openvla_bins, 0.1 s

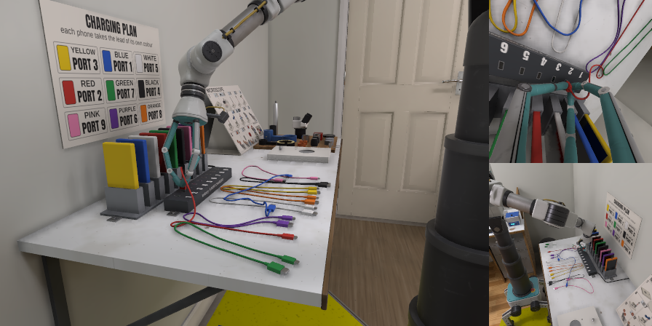R -149 45 759, -10 99 -12, -37 -15 -92, 0, tips 0 -12 196, 3 2 200, -3 2 199. Base. Camera 286, -2 -97 -25

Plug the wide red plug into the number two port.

128 128 129 128 128 128 105 128 128 128 128 128 128 128 128 128 128 128 128
